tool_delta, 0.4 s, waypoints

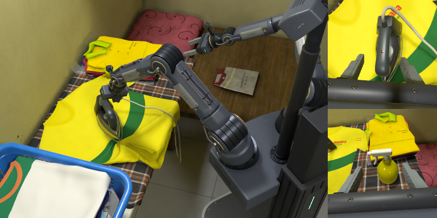R 71 1338 1613, -83 50 26, 30 0 95, 78. L -293 1373 1306, -35 90 25, 88 23 40, 72. Camera 1549, -3 74 67, 100 4 0

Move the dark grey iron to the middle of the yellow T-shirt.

R501500500500500500500 L501498450500499500500
